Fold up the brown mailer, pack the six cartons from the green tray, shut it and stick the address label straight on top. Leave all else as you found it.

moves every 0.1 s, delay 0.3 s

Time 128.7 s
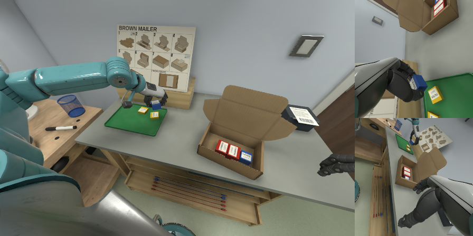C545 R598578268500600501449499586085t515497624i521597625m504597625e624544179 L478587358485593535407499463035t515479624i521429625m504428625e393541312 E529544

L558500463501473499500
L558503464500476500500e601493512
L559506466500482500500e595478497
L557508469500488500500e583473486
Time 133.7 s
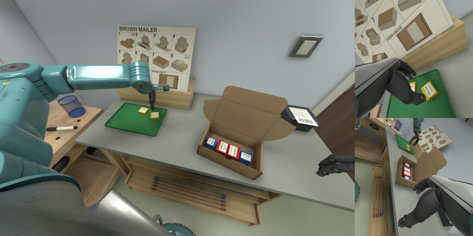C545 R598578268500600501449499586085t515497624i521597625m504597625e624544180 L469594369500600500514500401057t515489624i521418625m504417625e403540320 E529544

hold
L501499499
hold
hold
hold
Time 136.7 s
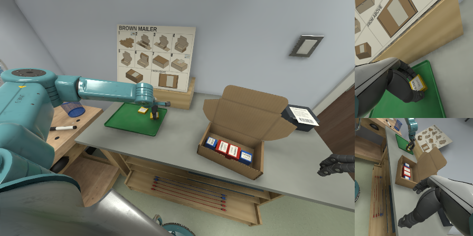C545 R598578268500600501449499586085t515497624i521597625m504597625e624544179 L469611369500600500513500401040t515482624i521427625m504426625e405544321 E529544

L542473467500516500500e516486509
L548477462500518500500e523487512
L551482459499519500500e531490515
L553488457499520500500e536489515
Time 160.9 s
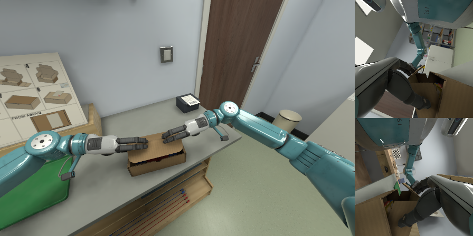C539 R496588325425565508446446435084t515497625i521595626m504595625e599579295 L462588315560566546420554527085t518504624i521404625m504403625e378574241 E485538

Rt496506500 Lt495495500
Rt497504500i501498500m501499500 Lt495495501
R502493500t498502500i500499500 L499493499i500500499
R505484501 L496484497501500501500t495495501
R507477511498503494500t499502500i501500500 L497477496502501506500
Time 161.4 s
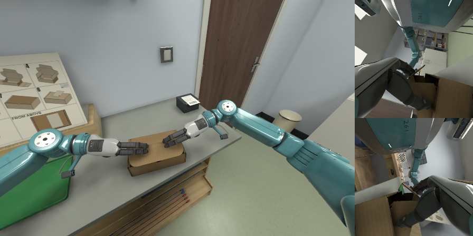C539 R497589324426567507448450431083t515497625i521594626m504595625e597579297 L462589314560567544420550532085t517504624i521404626m504403625e379574243 E485538

R508476526495507487500t500502500i500499500m499500500 L501474495503502513500
R505479540491511480500t502499500i500503500m499502500 L505472494505503521500t500498500i500499500
R499484546489513475500 L508472493507503527500t502502499e499454521
R481496543488514472500m500502500 L510475495508503530500t503503499
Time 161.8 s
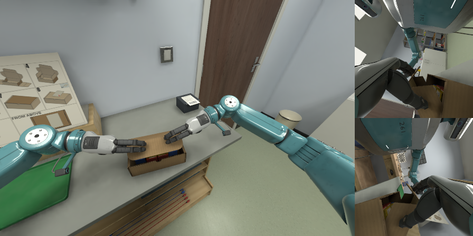C539 R498583326428569507445451432082t513498624i521594625m505595625e598576298 L461584313558568545418547533082t512501625i521404625m504403625e377571243 E485538

R463509536488515471500e442467531 L511481498507503530500t503504499
R454518530488515472500i500499500e433470525 L513492503506502526500t502502500
R454519527489514474500 L515503507506502521500
R457523517491511478500 L513507507504502516500
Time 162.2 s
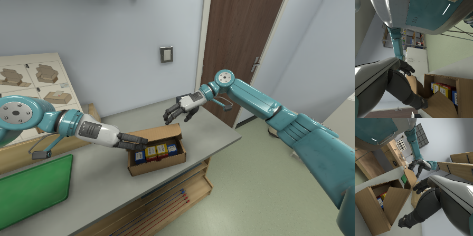C539 R498578343456590505421464450085t515497624i521597625m504596625e586562310 L463573311532580550409512540083t513501624i521403625m504403625e377554251 E485538

R459532501495508484500 L507504504502501508500
R464539490498505490500 L502501501
R472537486499503495500
R483531488499502497500
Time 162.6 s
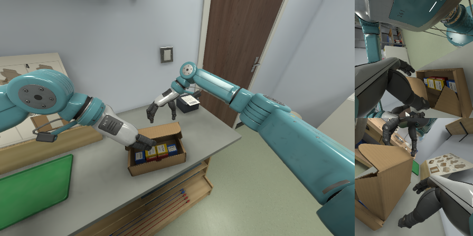C539 R479588353495600492404493473085t515497624i521596625m504597625e551552317 L468573313506582557412478542085t515504624i521403625m504403625e386542264 E485538

R494525490
R499517493
R501508497
Lt500499501
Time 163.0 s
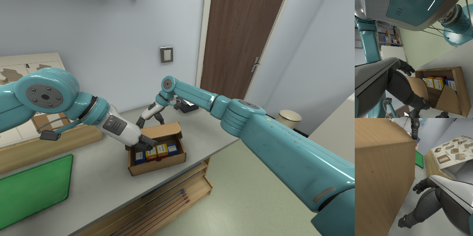C539 R470602348503599490403500477085t515497624i521596625m504597625e545558316 L468573313506582557412477542085t515504624i521403625m504403625e386542264 E485538

hold
hold
hold
hold
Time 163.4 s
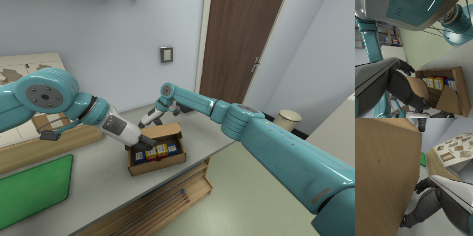C539 R470605347502599490403500477085t515497624i521597625m504597625e546559316 L468573313506582557412477542086t515504624i521403625m504403625e386542264 E485538

R500500499 L500501500t501498500
hold
R500501499i500501500
L500501500
R500500499
Ri501500500
L500500500499501499500
L498496499495504491500t501498500
L496491499491506481500
Rt501500500 L496490504492499477500
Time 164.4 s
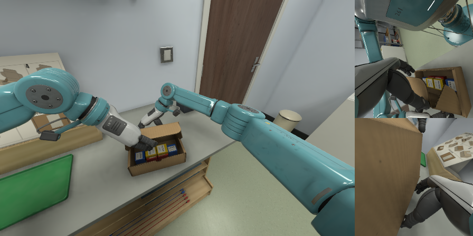C539 R470605347502599490403500477085t515497624i520597625m504597625e546559316 L468573313506582557412477542085t515503624i521403625m504403625e386542264 E485538

Ri501500500 L499492510494489480500
L501497516491483489500
L501503520486483497500
L500510518484491500500
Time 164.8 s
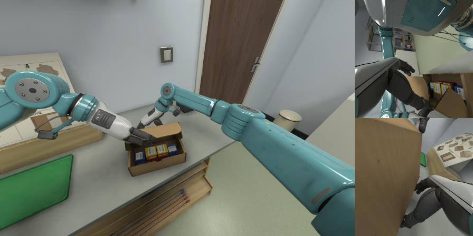C539 R470605347503599490403500477085t515497624i521597625m504597625e547559316 L468570314527583549410503544084t515502624i521403625m504403625e383548260 E485538

L499517511486500499500t500501500
L499523504493505500500t499502500e506508506
Rt504500500i503500500 L501526500500507503500t496505500
Rt503500500i503500500 L503521495503508504500t494505499
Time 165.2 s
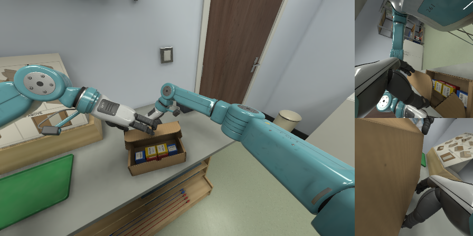C539 R470605348502600490403500477085t513497624i520597625m504597625e546559317 L468568319522590538404513525082t518500624i521403625m504403625e385548263 E485538

Rt500499500 L503513489504507505500
Rt499500500 L502508491503505504500t499500500i500500501
Rt499500500i500499500
hold
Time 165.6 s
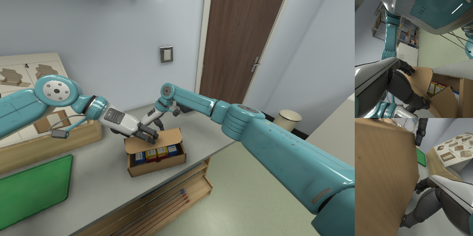C539 R470605347503599490403500477085t516497624i522597625m504597625e546559316 L468577317520591535406507533085t515503624i521403625m504403625e387549264 E485538

Ri499500500 Li500501500
hold
L500504500502502502500i500501500
L498511499506507507500
L497516500508509510500
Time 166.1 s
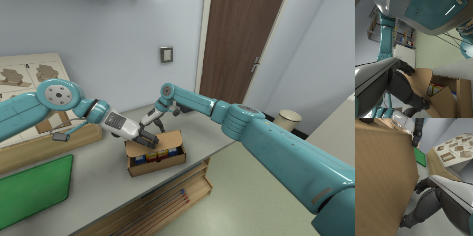C539 R470605347502599490403500477085t515497624i522596625m504597625e546559316 L469578315519591536407505536085t515503624i521403626m504403625e386550264 E485538

L496517504508507510500i501502500
L496517508508504508500
L496517511509501506500i501500500m501505501
L497513511508499504500i500499500
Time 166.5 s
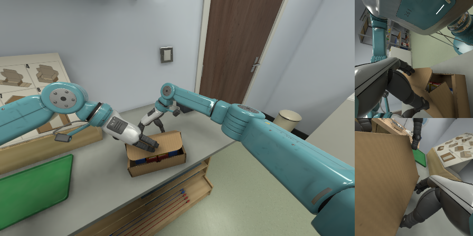C539 R470605347502599490403500477085t515497624i521597625m504597625e546559316 L468582315515590541410495543086t515503624i521403625m504401625e387550265 E485538

Rt501500500 L497507508505498502500m500508501
Lm499509501
Lm499510501
Lm499510501
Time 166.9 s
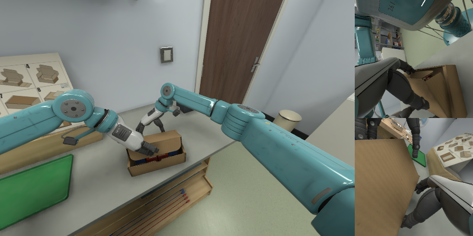C539 R470605347502599490403500477085t514497624i520597625m504597625e546559316 L467587319510585551413483546087t515503624i522404626m505398624e388551265 E485538

Rt502500500i501499500 Lm499510501
L499501502m499510501
Rt502499500
hold
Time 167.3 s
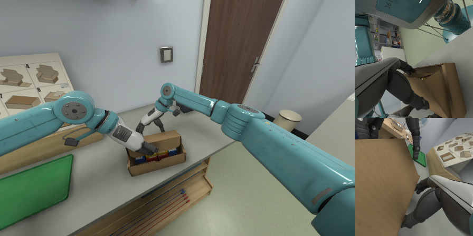C539 R470605347502599490403500477085t514497624i520597625m504597625e546559316 L467588319509585552413482545086t515503624i521403625m504400625e387551265 E485538

Ri502500501
L499501502500499501500
Rt502500500 L499506501498498502500
L500511499496496503500m500505501e502497503
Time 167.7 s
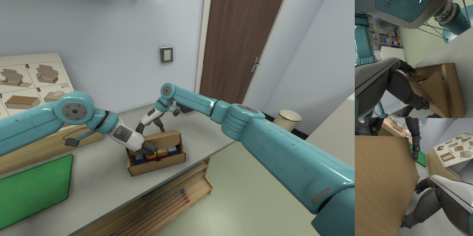C539 R470605347502599490403500477085t514497624i521597625m504597625e546559316 L467588319509585552412481545084t515503624i521403625m504405625e387551265 E485538

Ri502499500 L501513498497496503500t501500500m500504500
Rt502500501 L501514496498498502500m500503500
L500513494498502498500m500502500
Ri501499500 L499513493497504495500t505497501m500501500
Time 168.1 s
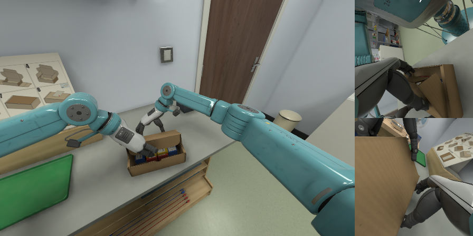C539 R470605347502599490403500477085t515497624i521597626m504597625e546559316 L467591318504587550412480543085t512505624i521403625m504406626e388550266 E485538

Rt502500500 L499509496497503495500
L499505499498501497500t508495502m500501500
Ri501499500 L499503501t509494502m499502500
Lt510493502
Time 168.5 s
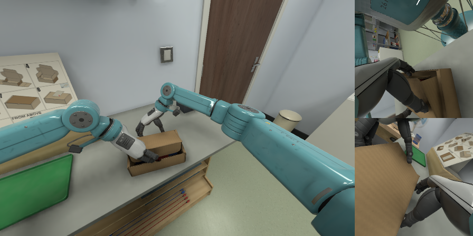C539 R470605347502599490403500477085t515497625i522597626m504597625e546559316 L467595316508587548413483547087t510506623i521403625m505405626e388553265 E485538

Rt502499499 Lt507495502m498501500
L498503500495501494500t505493502i500503501m499502500
L497502498490505485500t504492502i499504501
Ri500499500 L497502500486502478500
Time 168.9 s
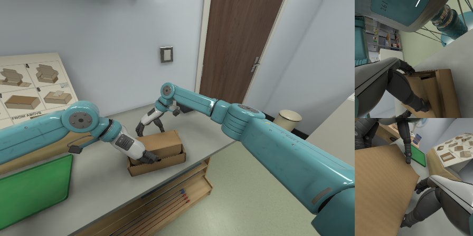C539 R470605347502599490403500477085t515497625i522597625m504597625e546559316 L467595315509587548414483548087t511506624i521403625m505403626e387553264 E485538

L499503504484492477500
L501503505487488482500i500501500
Lt503494501i500501500
L500502500t503494501i500502500m500501500
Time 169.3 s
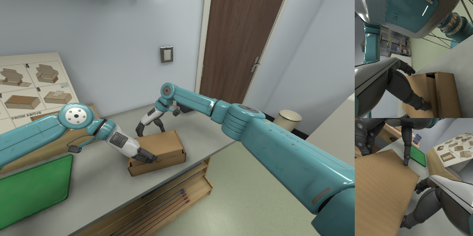C539 R470605347502599490403500477085t516496624i521596625m504597625e547559316 L467595315530589533413512548081t512502625i521407626m505404626e386561261 E485538

Rt501501500 Lt503493501i500502500m500502500
Rt501501501 L500500500500500500500t503493501i500503500
Ri500501500 L501500500t504492501m500502500
Lt503492500i500503500m500502500
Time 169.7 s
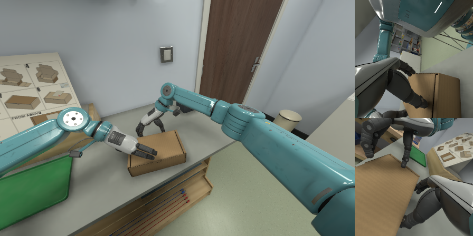C539 R470605347502599490403500477085t516496624i521596625m504597625e547559316 L467595315535589531412520542077t512499625i521409626m504405626e386563260 E485538

Lt503493500
Lt502495500
Rt500501500 Lt502514498i501491499m500496500
L500501500499499499500t502517498
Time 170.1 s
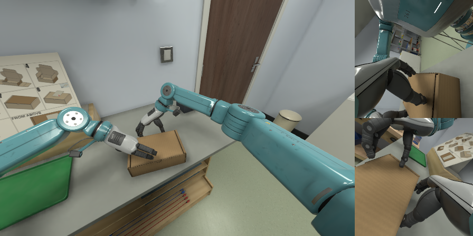C539 R470605347503599490403500477085t516497625i521597625m504597625e547559316 L467595315534589531412519542067t514491626i521412626m504407626e386563260 E485538

R500501500 L500502501498499498500t502518497
Lt502513498
Lt503510498
L500502500499500499500t504507499
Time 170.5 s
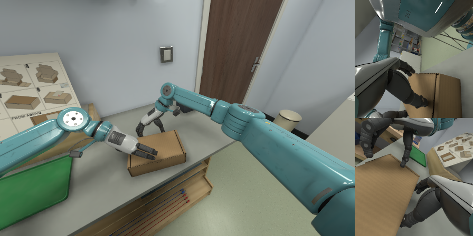C539 R470605347502599490403500477085t515497625i521597625m504597625e546559316 L467595316535589530411521541083t513502624i521404626m504404626e385563260 E485538

hold
Rt500499500 L499502500t505503500
Lt505501500
Lt505500500
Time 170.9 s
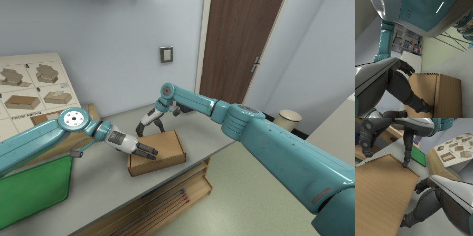C539 R470605347502599490403500477085t515497625i521597625m504597625e546559316 L468595315536588530412522542089t513508624i521404625m504404626e386563260 E485538

Lt505499500
R499500500 Lt506498500
hold
Lt506497501
Lt506496501
hold
R501491502 L498493500t506495501
R503474505 L496476502
R509463511501502502500i500499500m500499500 L494466505499498499500t499497501i500501500
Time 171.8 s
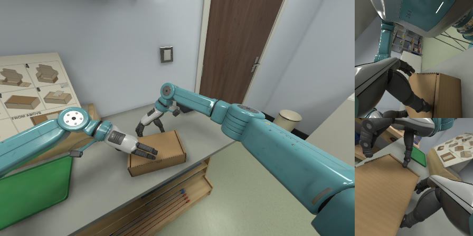C539 R470605347502599490403500477086t515496625i521597625m504597625e546559316 L467595316536588530412522542088t514507623i521404625m504404626e386563260 E485538

R517464517504507506500t500507501i500495501m500497500 L495469507498496500500t496499500
R529472524507513510500t500501500i500498500 L497481510497493500500t496498500
R540479531510519514500t500503500i500496500m500495500e564504499 L500492513496489501500t498493501i500503501m500501500
R546484535511522517500t500507499i500497499m500495500e569509492 L500498515495487501500t499498500i500502500e501491503
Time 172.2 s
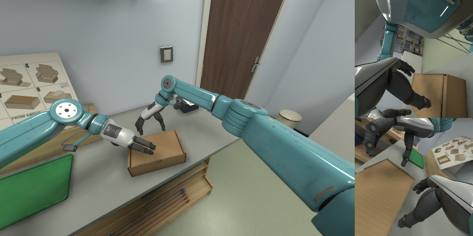C539 R471596349501600491403499478085t515496625i521597625m504597625e548555317 L466587316536588529411523540083t519502624i521404625m504404626e386560261 E485538

R547487535512523518500i500496500m500495500e565512485 L500500515494487501500t500498500i500504500m500504500
R546489535513523518500t500510499i500495500m500495500e558513481 L500501515494487500500t500498499m500504499
R546490535513523518500t500504500i500494500m500495500 L501502514495487500500t500497500i500503500m500504500
R546492535512524518500t500505500i500490500m500491500 L500501515495487501500t500496500i500504500m500505500
